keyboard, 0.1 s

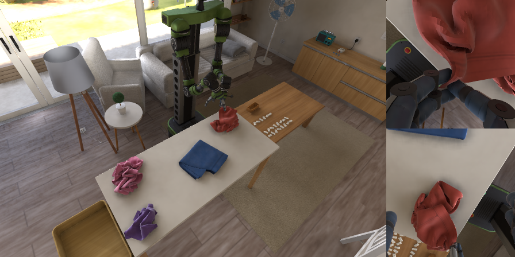R 224 1036 1152, 0 100 -1, -93 0 36, 126, tips 0 -75 146, 12 74 147, -12 74 147. L 324 1240 1395, 0 100 -1, -16 -1 -99, 0, tips 0 5 145, 12 -5 148, -12 1 145. Base. Camera 2140, 4 75 66, 100 -5 0

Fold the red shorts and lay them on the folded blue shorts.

L> r1 s1
